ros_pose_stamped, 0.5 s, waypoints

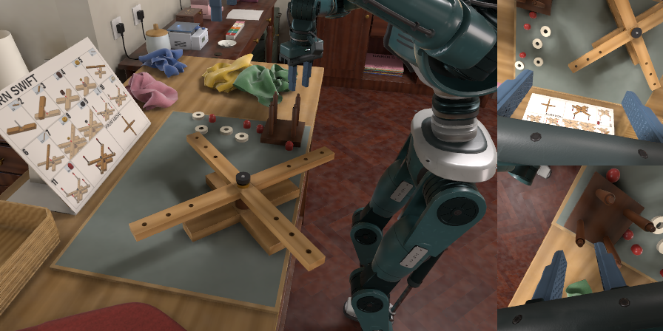R 357 -119 158, 1 -1 -100, 71 70 0, 36. L 503 98 416, 0 0 -100, 0 100 0, 110. Base. Camera 272 927 645, 17 -79 -59, -98 -21 0
right_pose: {position: {x: 0.3572, y: -0.1190, z: 0.1583}, orientation: {x: 0.387, y: 0.922, z: -0.004, w: 0.005}}
right_gripper: {position: 0.0357}
left_pose: {position: {x: 0.5030, y: 0.0977, z: 0.4158}, orientation: {x: 0.000, y: 1.000, z: 0.000, w: 0.001}}
left_gripper: {position: 0.1100}
base: {forward: 0.0000, left: 0.0000, turn_left: 0.000}

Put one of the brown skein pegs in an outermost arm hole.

right_pose: {position: {x: 0.3569, y: -0.1171, z: 0.1001}, orientation: {x: 0.386, y: 0.922, z: 0.003, w: 0.000}}
left_pose: {position: {x: 0.5029, y: 0.0972, z: 0.4160}, orientation: {x: 0.000, y: 1.000, z: 0.000, w: 0.001}}
base: {forward: 0.0000, left: 0.0001, turn_left: 0.000}
